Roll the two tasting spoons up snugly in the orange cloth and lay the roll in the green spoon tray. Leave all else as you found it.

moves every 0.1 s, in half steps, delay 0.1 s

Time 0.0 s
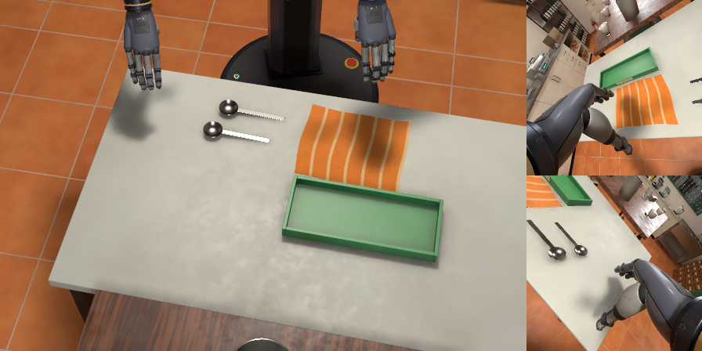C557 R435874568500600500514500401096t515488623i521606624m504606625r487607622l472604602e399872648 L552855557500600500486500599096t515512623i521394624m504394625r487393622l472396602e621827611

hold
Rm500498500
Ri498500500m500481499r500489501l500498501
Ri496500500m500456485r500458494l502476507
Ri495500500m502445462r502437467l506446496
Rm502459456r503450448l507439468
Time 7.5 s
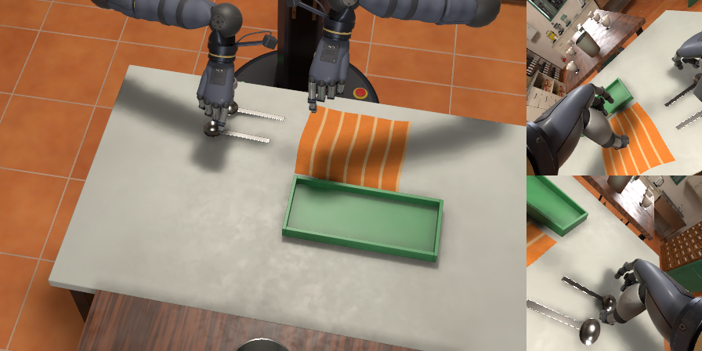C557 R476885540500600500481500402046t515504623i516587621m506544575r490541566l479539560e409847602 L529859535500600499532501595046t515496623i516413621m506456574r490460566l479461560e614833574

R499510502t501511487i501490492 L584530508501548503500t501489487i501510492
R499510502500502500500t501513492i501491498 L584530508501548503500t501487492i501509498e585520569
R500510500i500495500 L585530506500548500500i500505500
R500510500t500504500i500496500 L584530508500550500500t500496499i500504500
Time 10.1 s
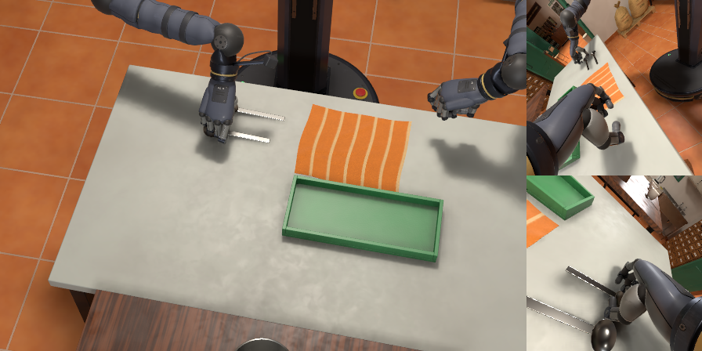C557 R476901540500600500480500402016t517526607i517569608m506544574r490540566l479539560e410854604 L602885542497600501597503477016t517475606i517431608m506457574r490460566l478461559e648846606

R500510500
R500510500
R500510500497500501500
R500512500
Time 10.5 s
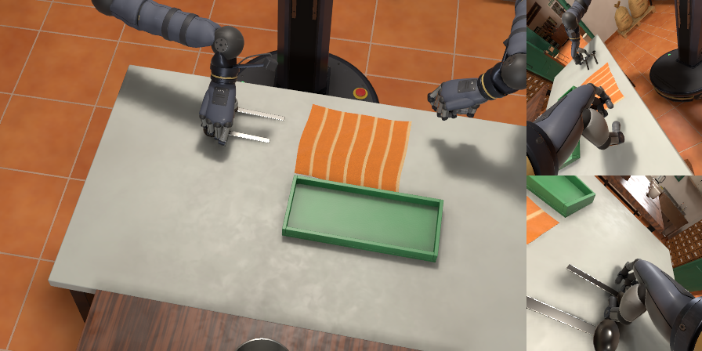C557 R476903540500600500480500402016t517526607i517569608m506544574r490540566l479539560e410855604 L602885542497600501597503477016t517475606i517431608m506457574r490460566l478461559e648846606

R500512500500500500500
R500510500
R500510500
R500510500
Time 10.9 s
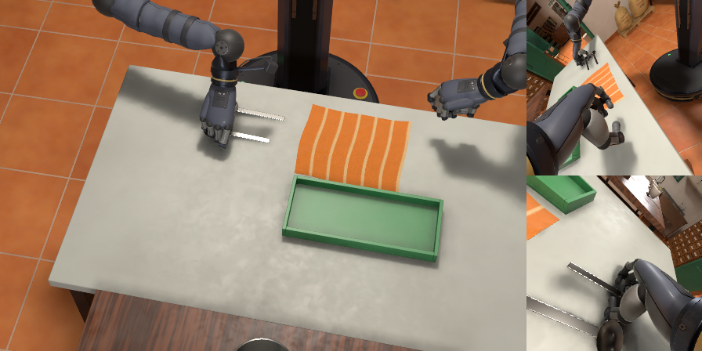C557 R476905540500600499480499402015t517526607i517569608m506544574r490540566l479539560e410857605 L602885542497600501597503477016t517475606i517431608m506457574r490460566l478461559e648846606

R500514500
R500500500i500500501
Rt501500501
hold
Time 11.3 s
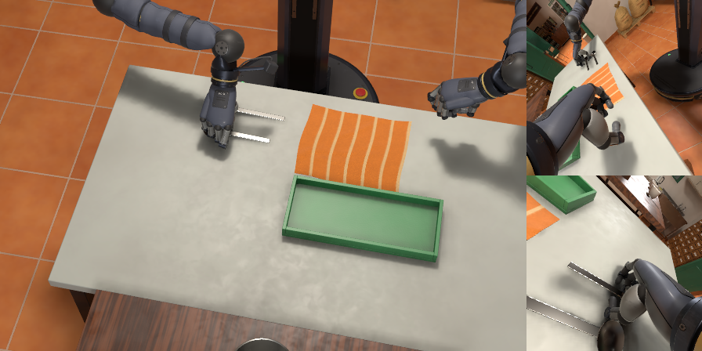C557 R476905540500600499480499402016t517526606i517569608m506544574r490540566l479539560e410857605 L602885542497600501597503477016t517475606i517431608m506457574r490460566l478461559e648846606

hold
hold
hold
Rt500505500i500495500
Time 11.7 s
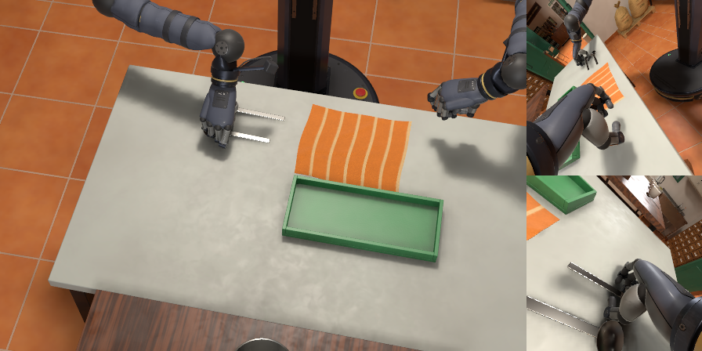C557 R476905540500600499480499402015t517525607i517569608m506543574r490540566l479539560e410857605 L602885542497600501597503477016t517475606i517431608m506457574r490460566l478461559e648846606

hold
Ri500495500
R500504500i500495500
Ri500495500
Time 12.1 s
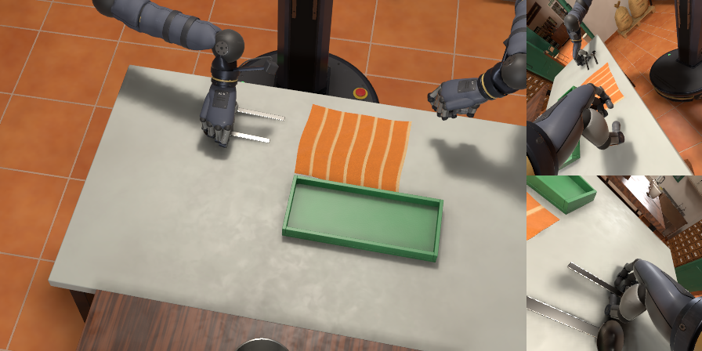C557 R476905540500600499480499402008t517530607i518564608m506543574r490540566l479539560e410857605 L602885542497600501597503477016t517475606i517431608m506457574r490460566l478461559e648846606

Rt500502500i500495500
Rt500503500i500495500
Rt500504500i500495500
Ri500495500
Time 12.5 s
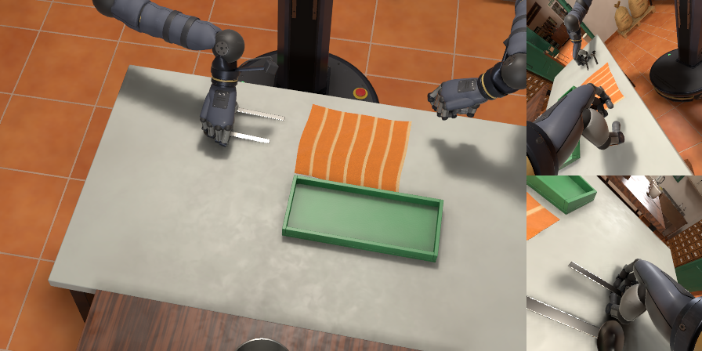C557 R476905540500600499480499402003t517533606i518558608m506543574r490540566l479539560e410857605 L602885542497600501597503477016t517475606i517431608m506457574r490460566l478461559e648846606

Rt500499500i500499500
R499504502t501501499i501498499m500500499r500500499l500500499
Rt501503498i501497498m500500497r500500497l501500497
hold
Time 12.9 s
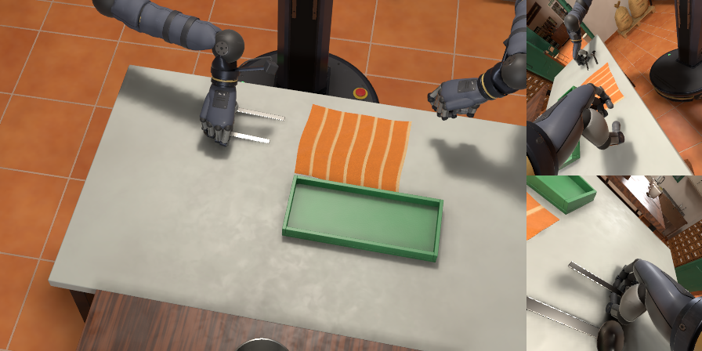C557 R476905540500600499480499402002t517533606i519557607m506543573r490540566l479539559e410857605 L602885542497600501597503477016t517475606i517431608m506457574r490460566l478461559e648846606

Rt500504499i500496499m500500497r500500497l501500497
Rm500500497r500500497l500500497
Rm500500497
Rm500500497r500500497l500500498
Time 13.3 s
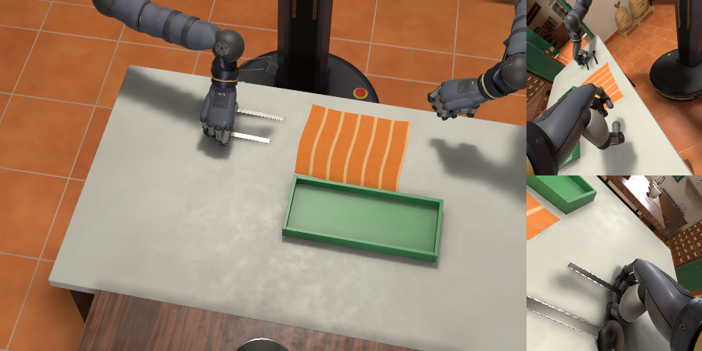C557 R476905540500600499480499402001t517534606i519557607m506543569r490540562l479539555e410857605 L602885542497600501597503477016t517475606i517431608m506457574r490460566l478461559e648846606

R500496500m500500497r500500497l500501498
R499490502
R500478500i501496498m500500497r499501498l500501498
R500462500
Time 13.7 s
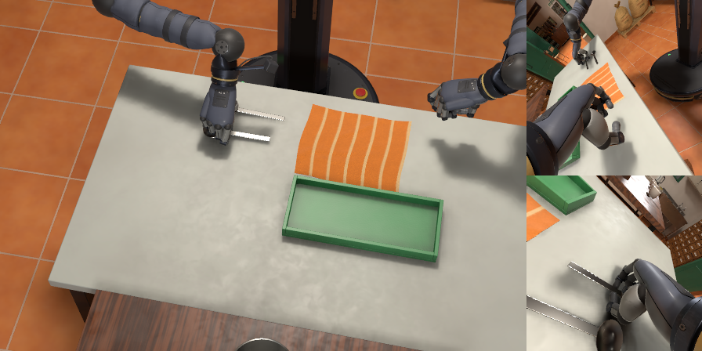C557 R476904540500600500480500402001t517534606i518557608m506543566r491540559l479540553e410857604 L602885542497600501597503477016t517475606i517431608m506457574r490460566l478461559e648846606

R517450499500498500500
R543450498m500501499r500501499l500501499
R575462496500498500500
R596482494500496500500e571494442
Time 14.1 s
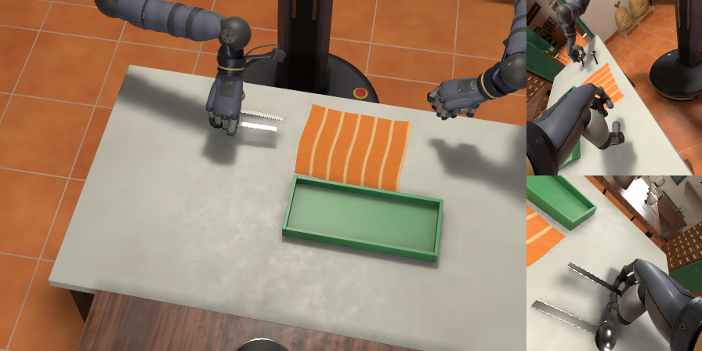C557 R482894540500600499481499402001t517534606i519557608m506544564r490541557l478541552e413853601 L602885542497600501597503477016t517475606i517431608m506457574r490460566l478461559e648846606

R608494494502496501500e584496441
R610498495500496500500e590500446
R610498495500494500500
R610500495
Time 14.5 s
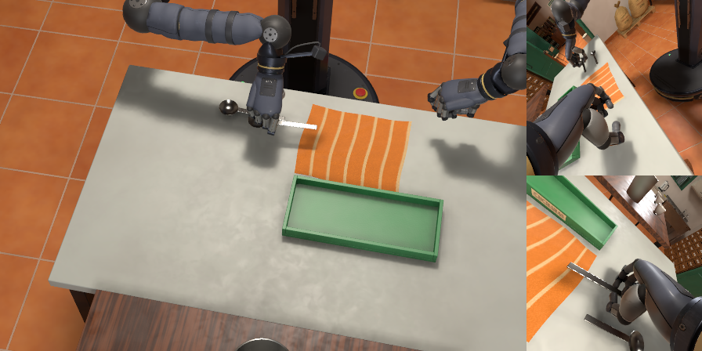C557 R506893539500600500484500401002t517534606i519557608m506544563r490542557l478541551e430853589 L602885542497600501597503477016t517475606i517431608m506457574r490460566l478461559e648846606

R611500494500496500500
R610498495500496500500e600496473
R608498494498494499500e598490479
R605502495e594488486
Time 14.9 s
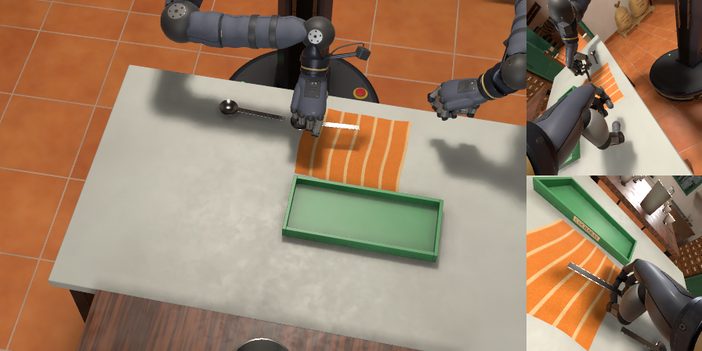C557 R530893538499600501487501401002t517534606i519557608m506544563r490542557l478541551e452853582 L602885542497600501597503477016t517475606i517431608m506457574r490460566l478461559e648846606

R584516496498496499500e575482491
R549538499e543494498
R519546500e517512503
R503538499501500498500
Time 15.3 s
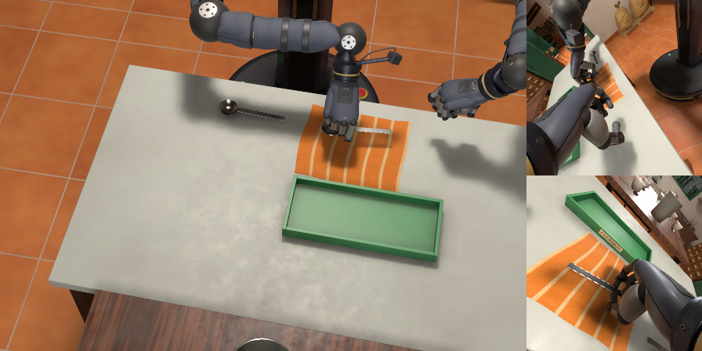C557 R545898537499600500490500401002t517534606i519557608m506544563r490542557l478541551e468851580 L602885542497600501597503477016t517475606i517431608m506457574r490460566l478461559e648846606

R498528499
R499524502
R499518502t500502499i500498499
Rt500499500i500499500
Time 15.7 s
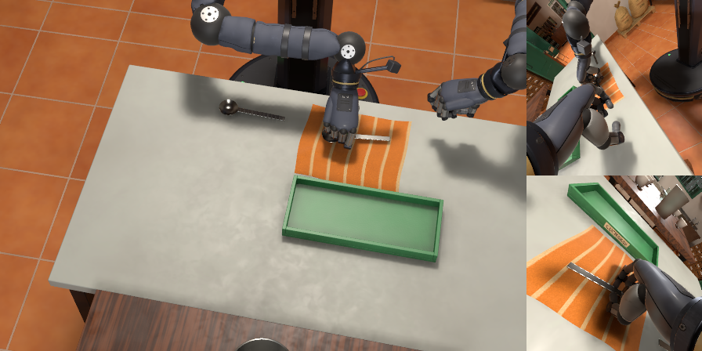C557 R545904537500600501490501401002t517534606i519557608m506544563r490542557l478541551e468854581 L602885542497600501597503477016t517475606i517431608m506457574r490460566l478461559e648846606

Rt500498500i500502500
Rt500497501i500503500
R500500500t500496501i500504500
Rt500493500i499509500m500499503r500500502l500499501
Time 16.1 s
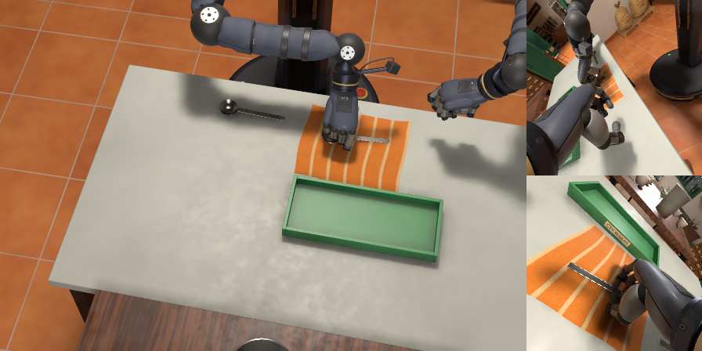C557 R545905537500600500490500401005t517531607i519559608m506544563r490542557l478541551e468855581 L602885542497600501597503477016t517475606i517431608m506457574r490460566l478461559e648846606

Rt500494500i499509500m500500506r500500504l500499504
Rt500496499m500500506r500499503l500499503
Rt500499499m500500506r500497504l501498503
Ri499501500m500499505r500498504l501498503
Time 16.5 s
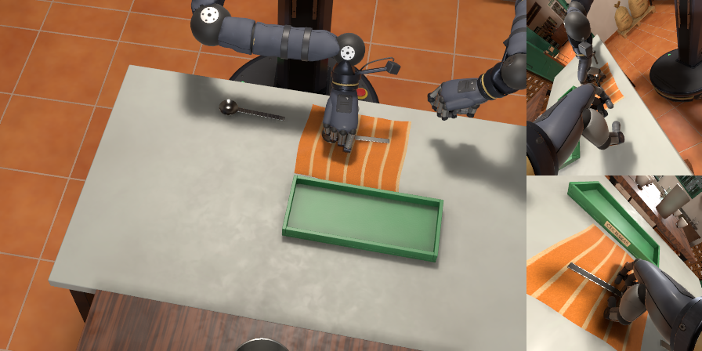C557 R545905537500600500490500401016t517525606i518568608m506544570r490540561l478540555e468855581 L602885542497600501597503477016t517475606i517431608m506457574r490460566l478461559e648846606

Rl501499503
Rm500500502
Rr500501502l500500502
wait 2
R500480500l500501501
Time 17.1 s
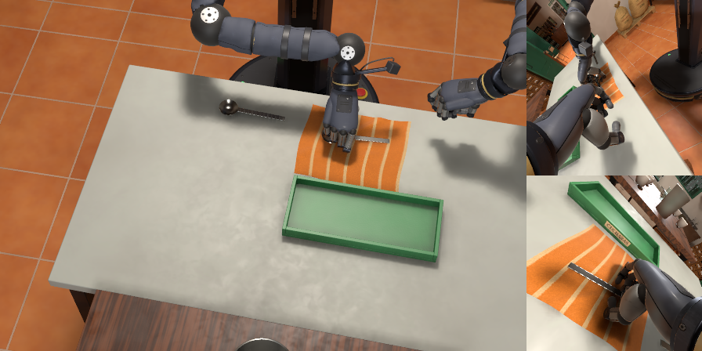C557 R545905537500600500490500401016t517525606i517569608m506543574r490540565l479538559e468855581 L602885542497600501597503477016t517475606i517431608m506457574r490460566l478461559e648846606

R495460501
R474452508
R448454518500502500500e446476496
R420470525500504500500e422486502
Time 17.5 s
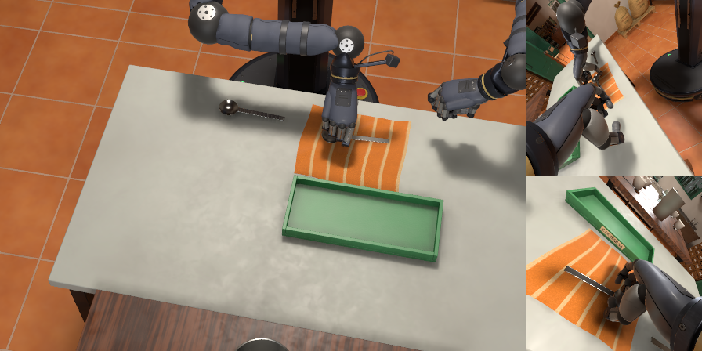C557 R541897538500600500490500401016t517525606i517569608m506543574r490540566l478539560e462851580 L602885542497600501597503477016t517475606i517431608m506457574r490460566l478461559e648846606

R403490531500506500500e407500512
R396500534500506500500e402506521
R395502536500506500500e400500527
R394502535
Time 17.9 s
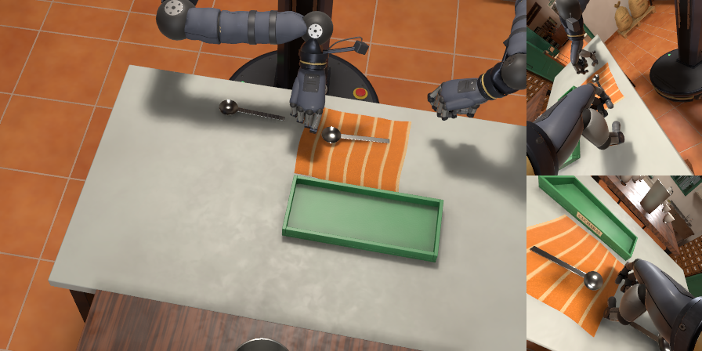C557 R524894544500600499486499401016t517525606i517569608m506543574r490540566l478539560e447851582 L602885542497600501597503477016t517475606i517431608m506457574r490460566l478461559e648846606

R394502535502504501500
R394502535502506501500
R398502535502506501500
R411508529e421496555
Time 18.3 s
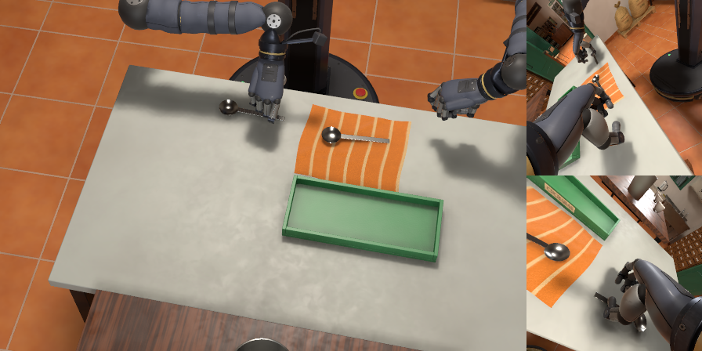C557 R501895551500600499483499402016t517525606i517569608m506543574r490540566l478539560e425851591 L602885542497600501597503477016t517475606i517431608m506457574r490460566l478461559e648846606

R430518524500502500500e438496549
R459530515
R483534506502502501500
R496522500
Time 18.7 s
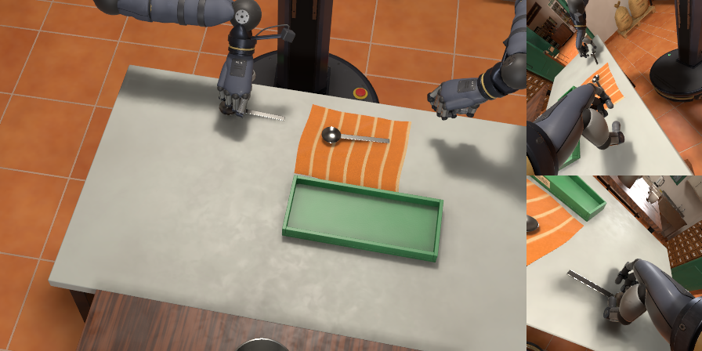C557 R485898556500600499481499402016t517525606i517569608m506543574r490540566l478539560e411852601 L602885542497600501597503477016t517475606i517431608m506457574r490460566l478461559e648846606

hold
hold
hold
R500508500
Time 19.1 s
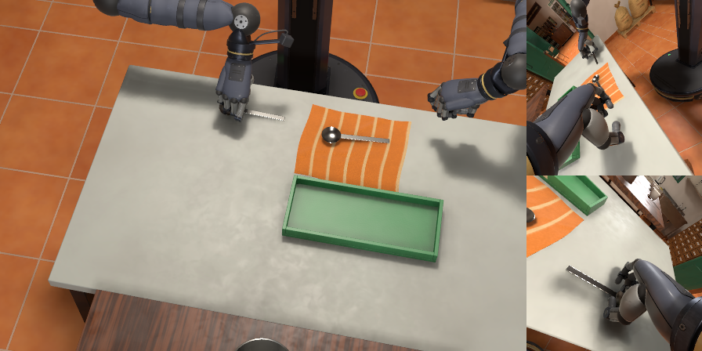C557 R485901556500600500480500402016t517525606i517569608m506543574r490540566l478539560e411853602 L602885542497600501597503477016t517475606i517431608m506457574r490460566l478461559e648846606

R501514498500498500500
R501516498
R500512500
R500512500
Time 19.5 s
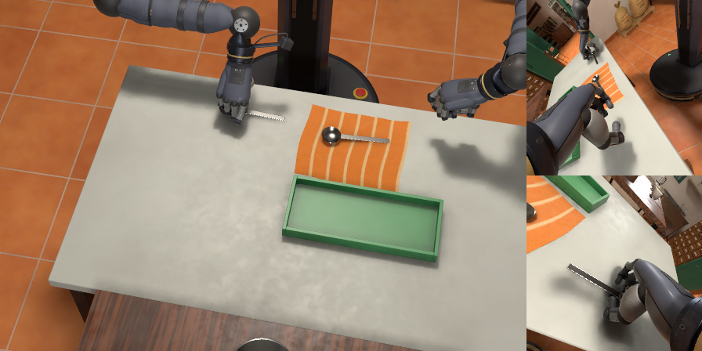C557 R485904556500600500481500402016t517525606i517569608m506543574r490540566l478539560e411854602 L602885542497600501597503477016t517475606i517431608m506457574r490460566l478461559e648846606

R500512500
hold
hold
Rt500504500i500496500
Rt500505500
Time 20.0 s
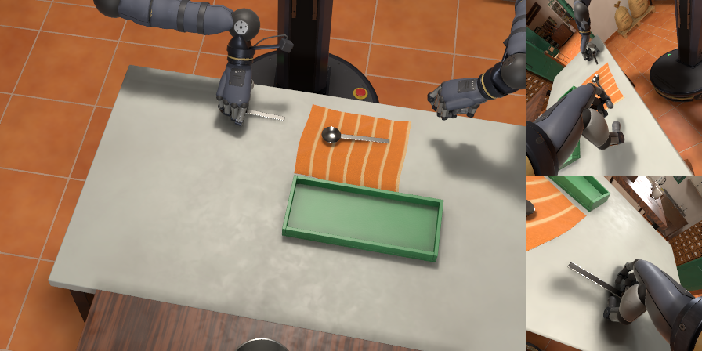C557 R485905556500600500481500402016t517525606i517569607m506543574r490540566l478539560e411855603 L602885542497600501597503477016t517475606i517431608m506457574r490460566l478461559e648846606

Ri500496500
Ri500496501
Ri500496501
Rt500502501i500496501
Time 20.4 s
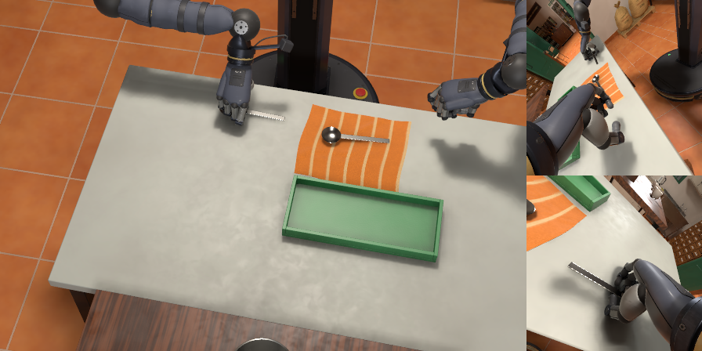C557 R485905556500600500481500402009t517530606i518564607m506543574r490540566l478539560e411855603 L602885542497600501597503477016t517475606i517431608m506457574r490460566l478461559e648846606

Rt500503500i500495500
Rt500503500
Rt500504500i500495500
Ri500496500
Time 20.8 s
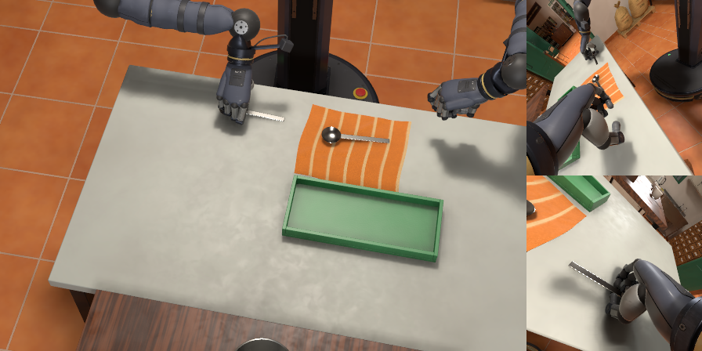C557 R485905556500600500481500402004t517532606i518559607m506543574r490540566l478539560e411855603 L602885542497600501597503477016t517475606i517431608m506457574r490460566l478461559e648846606

Rt501500500i500496500
Rt500500499i500499499
Rt501503498i501497498m500500497r500500497l501500497
hold
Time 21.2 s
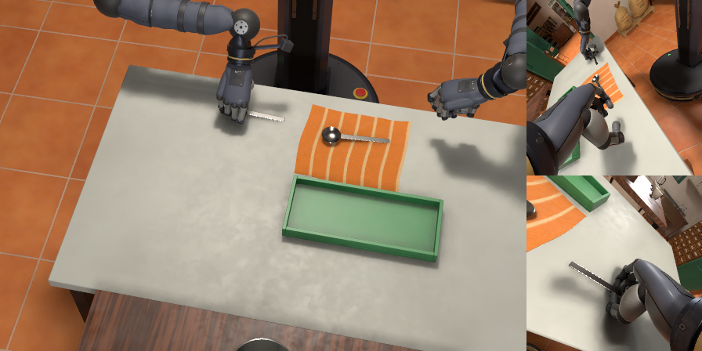C557 R485905556500600500481500402002t518533606i518558607m506543574r490540566l478539560e411855603 L602885542497600501597503477016t517475606i517431608m506457574r490460566l478461559e648846606

Rt500504498i500496499m500500497r500500497
Rm500500497r500500497l501500498
Rt500503499m500500497l500500498
Rm500500497r500500497l500500498
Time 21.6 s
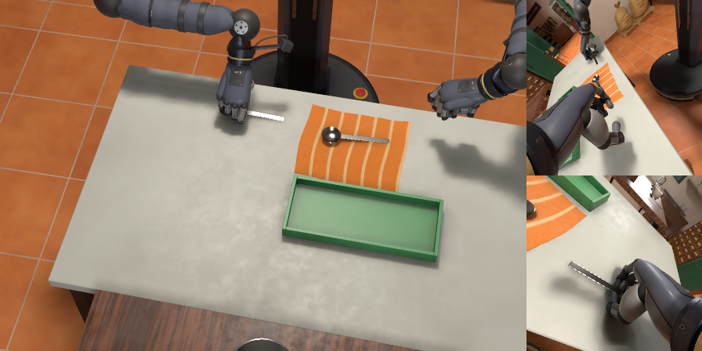C557 R485905556500600500481500402001t518534606i519557607m506543570r490540562l479539557e411855603 L602885542497600501597503477016t517475606i517431608m506457574r490460566l478461559e648846606

Rm500500497r500500497l500500498
R499502502
R499496502m500500497r500501498l500501498
R499486502
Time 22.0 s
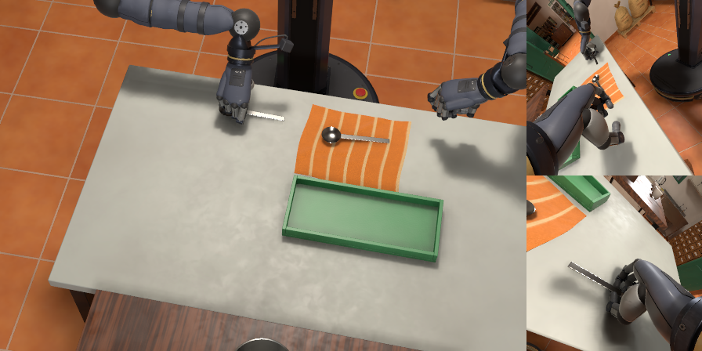C557 R485905556500600500481500402001t518534606i519557607m506544566r490540559l479540554e411855603 L602885542497600501597503477016t517475606i517431608m506457574r490460566l478461559e648846606

R500470500
R504456498i501496498m500501499r499501499l500501499
R526450492501498498500e516476477
R551452484501496498500e542472457
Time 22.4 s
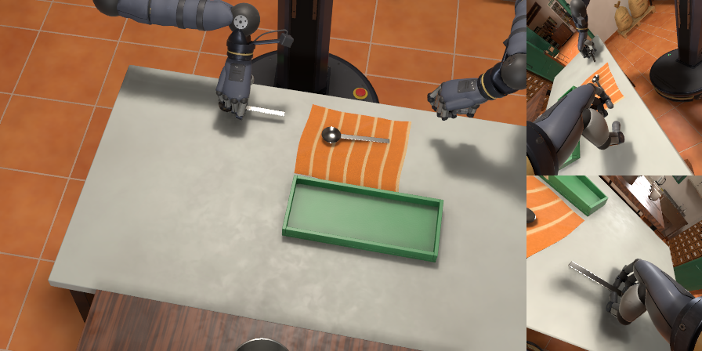C557 R485900556500600500481500402001t518534606i518557608m506544564r490541557l478541552e411853602 L602885542497600501597503477016t517475606i517431608m506457574r490460566l478461559e648846606

R578470474500496500500r500501499
R596488468499496502500
R603498468500494500500
R603498468500494500500
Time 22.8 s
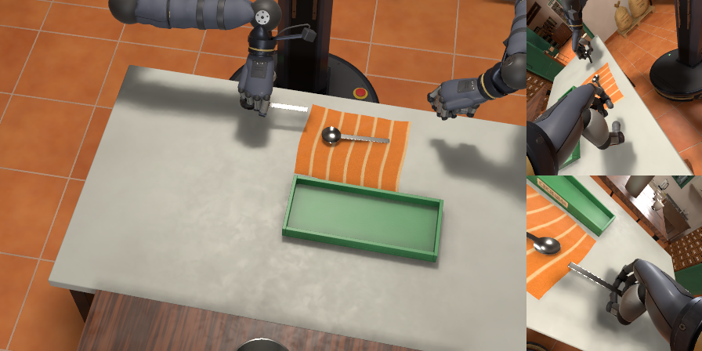C557 R501893551500600500484500401001t518534606i519557608m506544564r490542556l478541552e425850591 L602885542497600501597503477016t517475606i517431608m506457574r490460566l478461559e648846606

R602498470500494500500e596496459
R602496470e597492467
R603498468498496499500e597494474
R602500470498494499500e595496482
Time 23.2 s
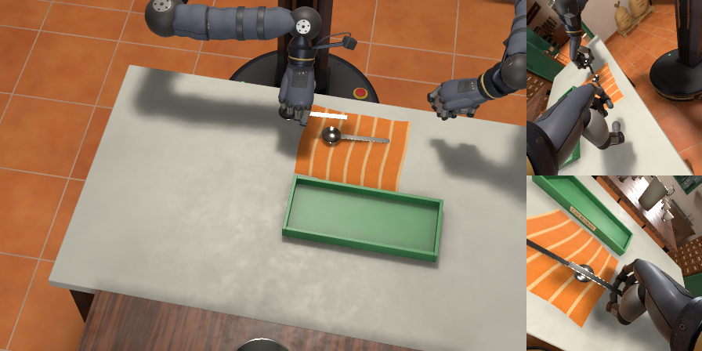C557 R523893544500600501488501401001t518534606i519557608m506544564r490542556l478541552e446850582 L602885542497600501597503477016t517475606i517431608m506457574r490460566l478461559e648846606

R589510471498494499500e583498489
R572520477
R540536487498498499500
R514544496
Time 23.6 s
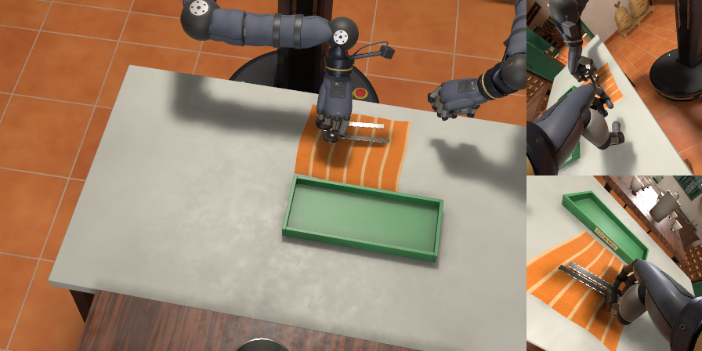C557 R543895538500600501491501400001t518534606i519557608m506544564r490542556l478541552e465849579 L602885542497600501597503477016t517475606i517431608m506457574r490460566l478461559e648846606

R498538499
R497526501t500502499i500497498
R497514501t500501500i500499500
Rt500499500i500501500
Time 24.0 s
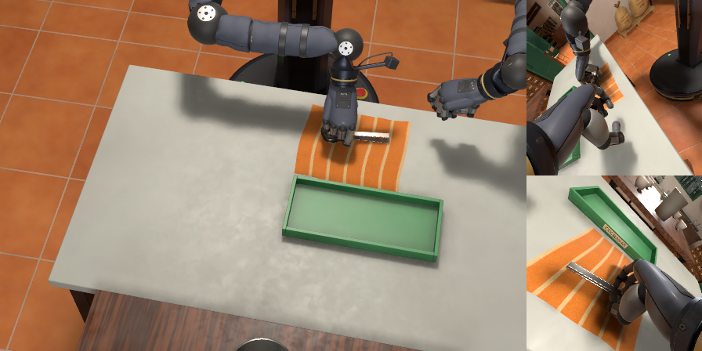C557 R544902538500600500492500400001t518534606i519557607m506544564r490542556l478541552e467854580 L602885542497600501597503477016t517475606i517431608m506457574r490460566l478461559e648846606

Rt500498500i500502500
Rt500496500i500504500
Rt500495500i500504500
R500500500t500492501i499511500m500499505r500499502l500500502
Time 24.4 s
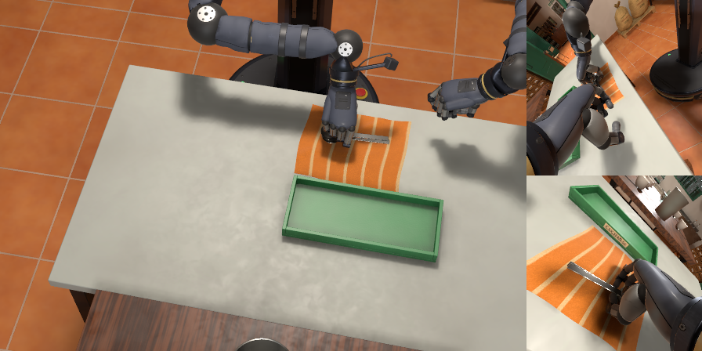C557 R544903538500600500492500400005t517532606i519559607m506544564r490542556l478541552e467854580 L602885542497600501597503477016t517475606i517431608m506457574r490460566l478461559e648846606

Rt500495500i499508500m500499507r500498506l500500503
Ri499505500m500499507r500500505l500499504
Rm500500505r500500503l501498505
Rm500500504r500500502l501498503
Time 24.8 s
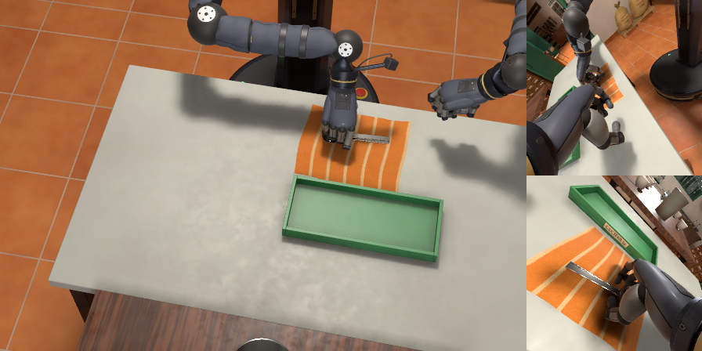C557 R544903538500600500492500400016t517525606i518569608m506543570r490541561l478541555e467854580 L602885542497600501597503477016t517475606i517431608m506457574r490460566l478461559e648846606

Rr500500502l501499503
Rr500500502
Rr500500502
Rr500500502
R500496500 L497500501
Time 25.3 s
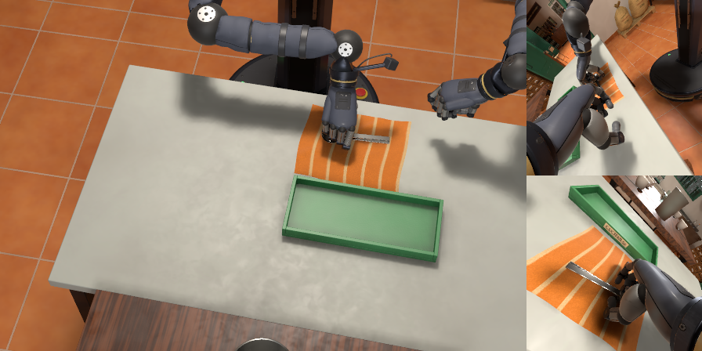C557 R544903538500600500492500400016t518525606i517569608m506543574r490541565l479539559e467854580 L602885542497600501597503477016t517475606i517431608m506457574r490460566l478461559e648846606

R500482500r500499501 L491504504
R499466502500496500500 L483508506
R492460509500482500500 L473514507
R484464519501466498500 L465516507
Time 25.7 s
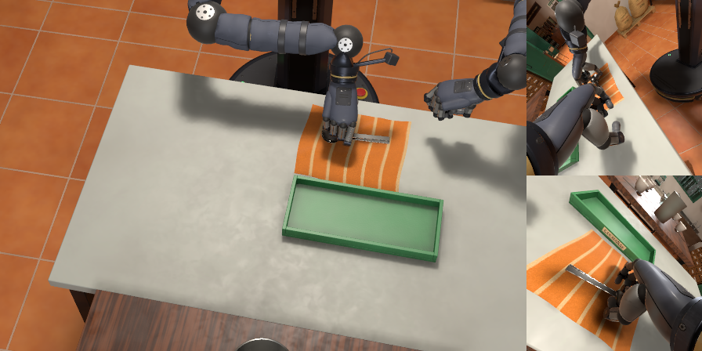C557 R544898538500600500495500400016t518525606i517569608m506543574r490540566l479539559e466852580 L600886542497600501597503477016t517475606i517431608m506457574r490460566l478461559e648847606

R477480526501450498500e431486503 L467514508
R475494530498442499500e423490508 L470512508
R476500532498440499500 L474512508
R475502534500438500500 L475512506
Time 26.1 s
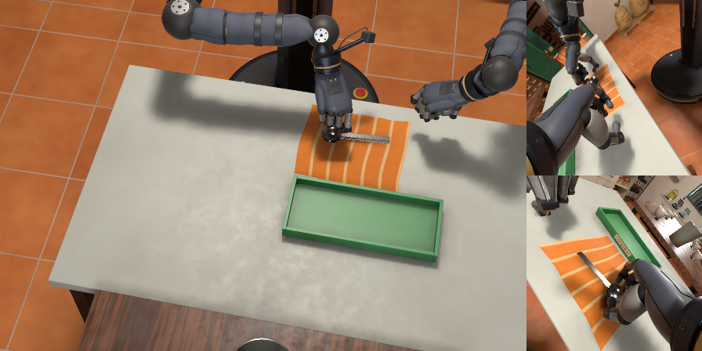C557 R540895544501600499532499405016t518525606i517569608m506543574r490540566l479539559e453849581 L593890544498600501597503477016t517475606i517431608m506457574r490460566l478461559e647848606

R476502532501438498500 L475512506
R474504531499438497500 L474514505
R474504531499440497500 L474514505
R476502532500440500500e452488518 L474512508
